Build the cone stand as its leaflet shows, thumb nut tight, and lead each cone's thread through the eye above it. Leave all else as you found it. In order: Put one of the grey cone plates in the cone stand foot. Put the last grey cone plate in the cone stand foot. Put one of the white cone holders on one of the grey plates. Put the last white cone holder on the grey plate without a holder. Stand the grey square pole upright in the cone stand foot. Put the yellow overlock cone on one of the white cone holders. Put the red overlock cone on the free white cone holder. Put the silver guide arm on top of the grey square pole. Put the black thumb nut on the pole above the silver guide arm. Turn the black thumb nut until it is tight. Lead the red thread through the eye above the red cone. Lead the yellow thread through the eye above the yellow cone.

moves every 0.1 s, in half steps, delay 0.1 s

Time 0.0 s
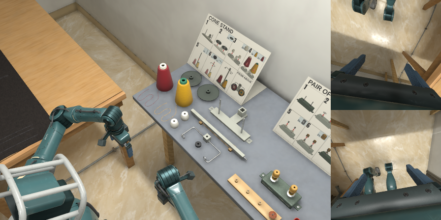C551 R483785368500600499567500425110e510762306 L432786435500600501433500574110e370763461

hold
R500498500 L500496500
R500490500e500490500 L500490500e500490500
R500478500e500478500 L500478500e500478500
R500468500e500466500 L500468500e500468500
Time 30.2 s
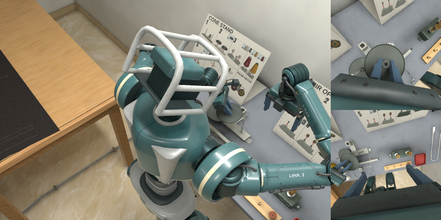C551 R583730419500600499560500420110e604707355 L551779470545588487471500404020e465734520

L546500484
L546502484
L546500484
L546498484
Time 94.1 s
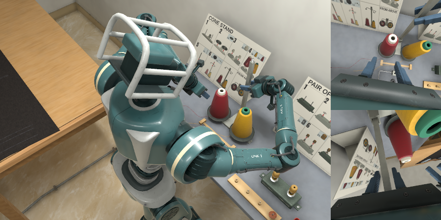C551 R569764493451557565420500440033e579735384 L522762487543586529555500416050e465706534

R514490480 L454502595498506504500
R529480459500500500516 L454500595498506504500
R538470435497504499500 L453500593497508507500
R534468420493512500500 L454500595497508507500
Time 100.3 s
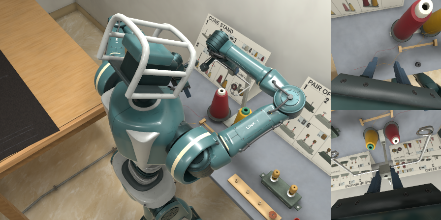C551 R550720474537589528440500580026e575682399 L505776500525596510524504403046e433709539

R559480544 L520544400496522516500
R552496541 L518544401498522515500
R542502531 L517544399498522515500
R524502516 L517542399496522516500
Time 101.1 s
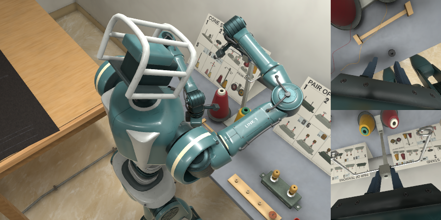C551 R565715485538588528440500580026e573682402 L514796456502600501490501401046e483722524

L505548481
L501530497
hold
hold
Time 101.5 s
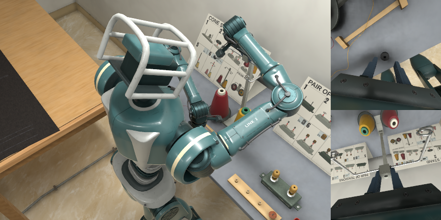C551 R565715485538588528440500580026e573682402 L515805451499600500486500401046e488729517

hold
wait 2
L501498502
hold
hold
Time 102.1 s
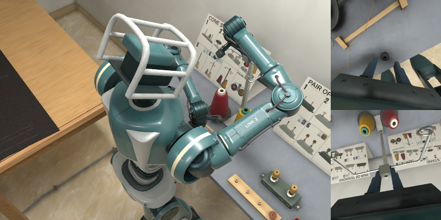C551 R565715485538588528440500580026e573682402 L515805451500600500486500401046e488729518

hold
R517500513
R533502525
R540508528
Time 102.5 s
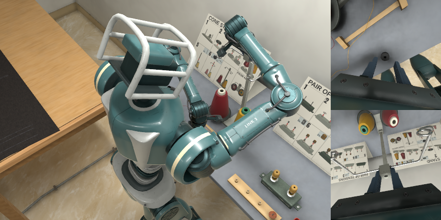C551 R568715486538588528440500580026e573682402 L515805451500600500486500401046e488729518

R532516523
R519526512
R507530503
R500522500
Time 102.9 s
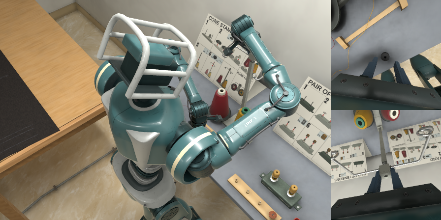C551 R573719490538588528440500580026e573685404 L515805451500600500486500401046e488729518

R500512500
R500508500
R500508500
R500512500
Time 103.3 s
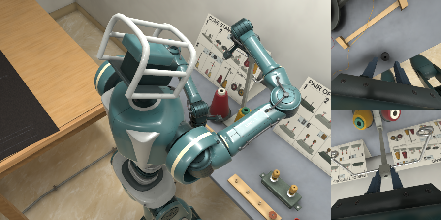C551 R573722490538588528440500580026e574687404 L515805451500600500486500401046e488729518

R500514500
R500510500
hold
hold
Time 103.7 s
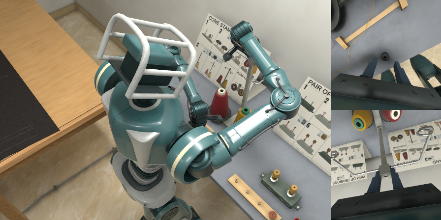C551 R573724490538588528440500580026e574688404 L515805451500600500486500401046e488729518

hold
R500506500
R500512500
R500516500
R499514498
R499508498
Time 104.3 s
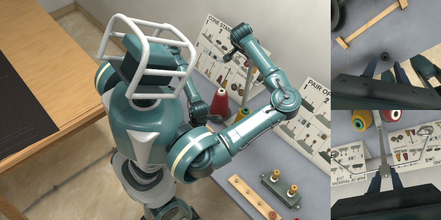C551 R573726490538588528440500580026e575689404 L515805451500600500486500401046e488729518

R500502500
hold
hold
R500500500500500500520 L501516502500514500496
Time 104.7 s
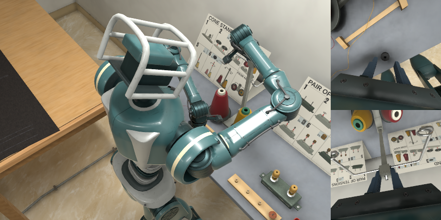C551 R573728490538588528440500580026e575689404 L515805451500600500486500401046e488729518

L501532502500528500500
L501542502499528498500
L500542500499518498500
L502534499500508500500
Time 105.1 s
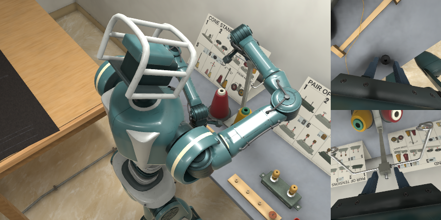C551 R573728490538588528440500580045e575689404 L515810452500600500472500404042e488731517

L502522499
L500512500
hold
hold
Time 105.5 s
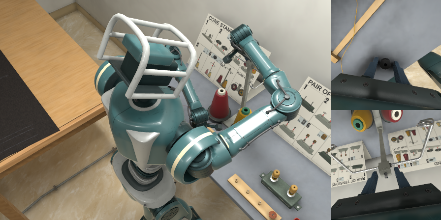C551 R573728490538588528440500580046e575689404 L515816452500600500468500405042e488733516

L500498500500500500474
hold
hold
hold
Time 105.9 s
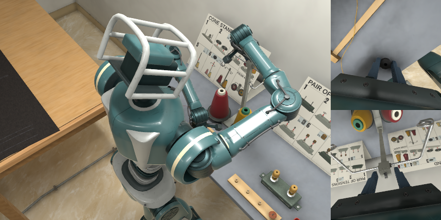C551 R573728490538588528440500580046e575689404 L515815452500600500468500405028e488733516

hold
hold
R497496499
R490474492
R482450481
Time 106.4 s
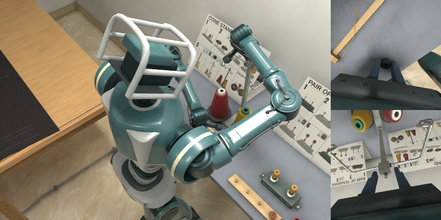C551 R573727490538588528440500580046e575689404 L515815452500600500468500405027e488733516

R472448449 L500500500
R464466419
R463484399
R462496392
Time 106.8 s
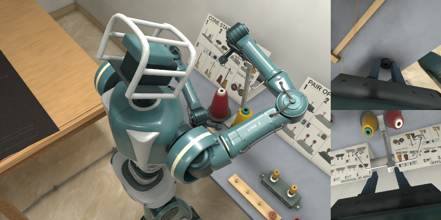C551 R567718478538588529440500580046e576685397 L515815452500600500468500405027e488733516

R463500391
R464502396e513492427
R470502413
R478502436
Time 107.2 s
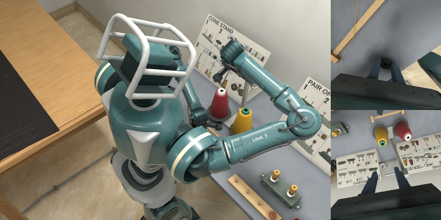C551 R559717456538588529440500580046e580684381 L515815452500600500468500405027e488733516

R490502467
hold
R499502498
hold
R500500500500498500509 L500496500
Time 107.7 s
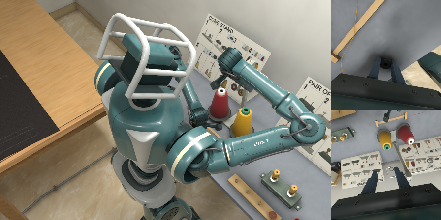C551 R557717450538588529440500580046e581683376 L515815452500600500468500405027e488733516

R504498500500484496500 L500472500500498500500
R508498498498464492500 L501444502500492500500e504466511
R512498493498442489500 L508416505500468500500
R514498489498424485500 L511398507501442502500
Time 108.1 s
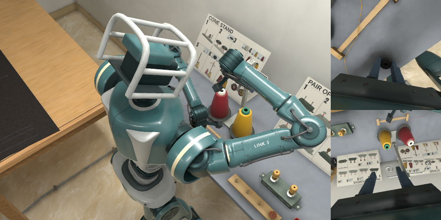C551 R558717449536587533430502572055e582685373 L515810452500600500471500404027e488730517

R516496488499414482500 L514390508501428502500
R514496489498408480500 L515390510501424502500
R513496487499406479500e495540424 L519390512501422502500
R514496485501404478500e490534432 L522390513499420503500
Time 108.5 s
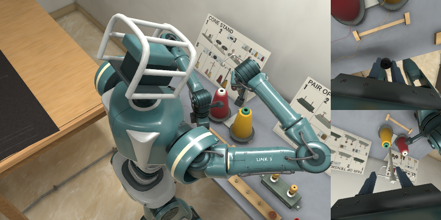C551 R561717447521585549403513520055e583694357 L518787453500600500518500402027e487721520

R516496484504406475500 L526392517499420503500
R517496485509408472500 L530394519501420502500
R517496485517410466500 L537396522501420502500e501436502
R516494484525414464500 L542400524500422500500
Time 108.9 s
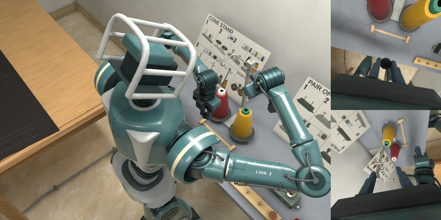C551 R564716444498581558416530455055e581701345 L524764457500600500570500428027e487711522

R516492484531416463500 L546402526500422500500
R517492485536418462500 L547404528501424502500
R517492485540420462500 L550404529499424503500
R516494484540420462500 L551404528498424501500e498420480
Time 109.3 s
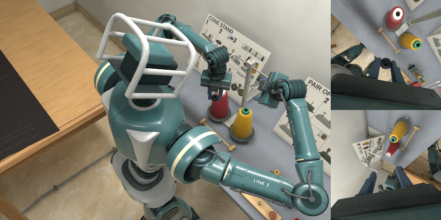C551 R567714441478570568465559427055e577708336 L533743462500600500597500477027e488698521

R513494483539424463500 L555408530500426500500e498414473
R511496484534432468500 L560414534502432499500e498416466
R509498488525450476500 L567434539500444500500e506438464
R507498491518466483500 L574452542500458500500e513452460
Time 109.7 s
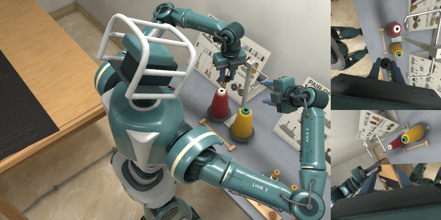C551 R570713437457559568520580443055e576713334 L545723469500600500595500531027e488681515

R502498496508482490500 L576474546500474500500e525476460
L579488546502486499500
L581500547
R500500500500500500500 L580506545
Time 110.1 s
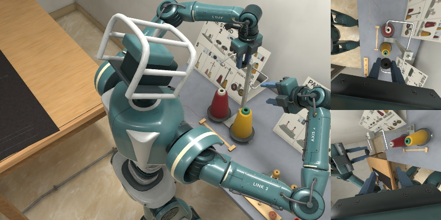C551 R571713436451557565534582454055e577715336 L560716479499600500586501551027e493675507

L567508539
L552508529501502497500
L529506518
hold
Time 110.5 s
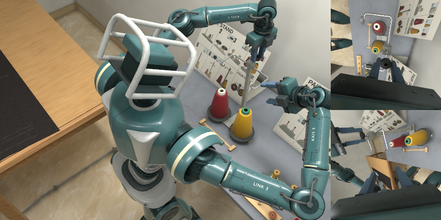C551 R571713436450557565535582454055e577714336 L574716487500600500585501552027e502679495

hold
L500502500
hold
L498502501
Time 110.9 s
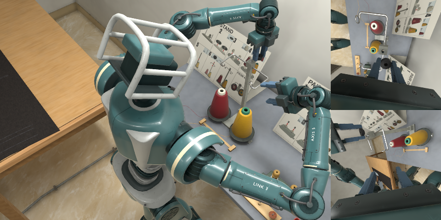C551 R571713436450557565534582454055e577714336 L575717488500600500586500551027e503679495

L485502506
L473502514
L472502516
L478506513
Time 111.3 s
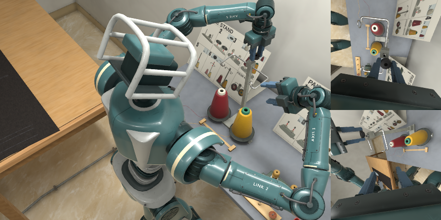C551 R571713436450557565534582454055e577714336 L572717490500600500586500551027e500679499

L488508507
L495508503
L500508500
L500508500
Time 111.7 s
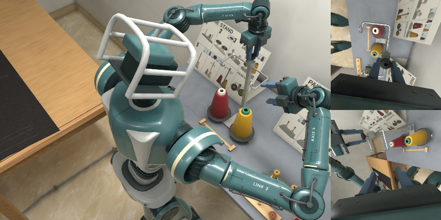C551 R571713436450557565534582454055e577714336 L570719491500600500586500551027e497679503

L500510500
L500510500
L500506500
hold
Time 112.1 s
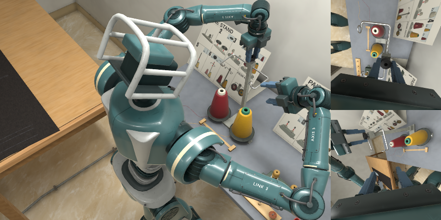C551 R571713436451557565534582454055e577714336 L570721491500600500586500551027e497680504

hold
L500502500
L500504500500506500500
L500504500500544500500
L500504500500586500500
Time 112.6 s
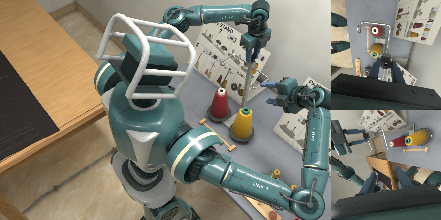C551 R571713436451557565534582454055e577714336 L570721491501600500587499550028e497680504

L500504500500608500500
L499504498500612500500
L501504497499612498500
L502504499499612498500
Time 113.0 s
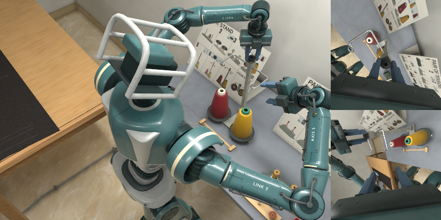C551 R571713436451557565534582454055e577714336 L569721491500600501599500483027e498682504

L502504499499614498500
L502504499499614498500
L502504499498612497500
L502504499496612498500
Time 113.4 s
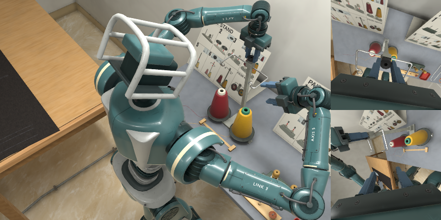C551 R571713436451557565534582454055e577714336 L569721491499600501555502417027e498683504

L502504499496612498500
L502504496497614499500
L501504497497614499500
L501504497497614499500
